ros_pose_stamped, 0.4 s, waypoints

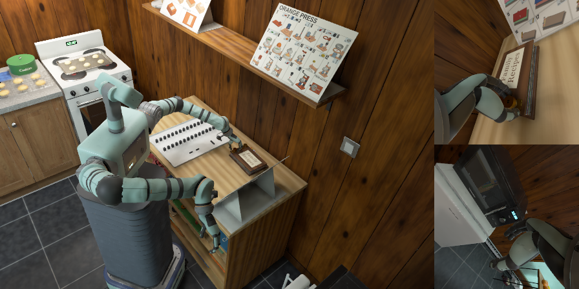R 532 -297 399, -16 -25 -95, 82 -57 1, 55, tips 13 6 105, 18 73 105, 4 74 106. L 387 580 61, -1 -1 -100, -99 -16 1, 30, tips 13 -18 104, 19 -61 105, 5 -61 105. Base. Camera 742 -888 1391, -23 72 -65, 94 33 3
right_pose: {position: {x: 0.5320, y: -0.2966, z: 0.3986}, orientation: {x: 0.876, y: 0.459, z: -0.131, w: 0.074}}
right_gripper: {position: 0.0547}
right_thumb: {thumb_x: 0.0129, thumb_y: 0.0060, thumb_z: 0.1045}
right_index: {index_x: 0.0176, index_y: 0.0731, index_z: 0.1055}
right_middle: {middle_x: 0.0038, middle_y: 0.0735, middle_z: 0.1056}
left_pose: {position: {x: 0.3866, y: 0.5800, z: 0.0606}, orientation: {x: 0.763, y: -0.646, z: -0.003, w: 0.007}}
left_gripper: {position: 0.0301}
left_thumb: {thumb_x: 0.0129, thumb_y: -0.0180, thumb_z: 0.1043}
left_index: {index_x: 0.0195, index_y: -0.0609, index_z: 0.1055}
left_middle: {middle_x: 0.0054, middle_y: -0.0606, middle_z: 0.1052}
base: {forward: 0.0000, left: 0.0000, turn_left: 0.000}

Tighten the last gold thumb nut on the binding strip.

right_pose: {position: {x: 0.5326, y: -0.2965, z: 0.3984}, orientation: {x: 0.876, y: 0.459, z: -0.131, w: 0.073}}
right_gripper: {position: 0.0549}
right_thumb: {thumb_x: 0.0129, thumb_y: 0.0058, thumb_z: 0.1045}
right_index: {index_x: 0.0176, index_y: 0.0733, index_z: 0.1055}
right_middle: {middle_x: 0.0038, middle_y: 0.0737, middle_z: 0.1057}
left_pose: {position: {x: 0.3886, y: 0.5799, z: 0.0617}, orientation: {x: 0.955, y: -0.297, z: 0.001, w: 0.004}}
left_thumb: {thumb_x: 0.0128, thumb_y: -0.0182, thumb_z: 0.1043}
left_index: {index_x: 0.0193, index_y: -0.0605, index_z: 0.1047}
left_middle: {middle_x: 0.0054, middle_y: -0.0605, middle_z: 0.1053}
base: {forward: 0.0001, left: 0.0000, turn_left: 0.000}
